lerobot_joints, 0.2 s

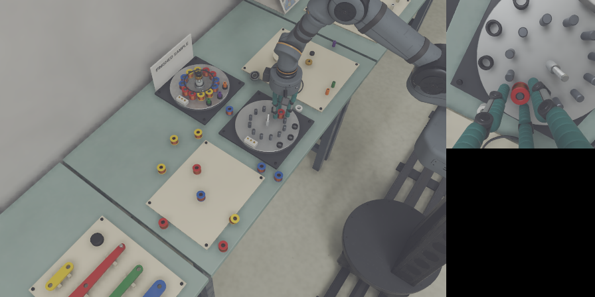R joints -19 5 55 100 -7 29 21, 579 140 898, -1 0 -100, 26 97 0, 34. Torso joints 878. Base. Camera 177 955 2035, 35 -42 -84, -79 -61 -2
{"j1.pos": -18.9, "j2.pos": 5.4, "j3.pos": 55.2, "j4.pos": 100.5, "j5.pos": -7.2, "j6.pos": 28.9, "j7.pos": 20.8, "grip.pos": 27, "t1.pos": 878.4, "forward.pos": 0.0, "left.pos": 0.0, "turn_left.pos": 0.0}

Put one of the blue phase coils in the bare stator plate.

{"j1.pos": -18.8, "j2.pos": 5.3, "j3.pos": 53.1, "j4.pos": 101.2, "j5.pos": -7.5, "j6.pos": 30.4, "j7.pos": 20.5, "grip.pos": 27, "t1.pos": 878.5, "forward.pos": 0.0, "left.pos": 0.0, "turn_left.pos": 0.0}
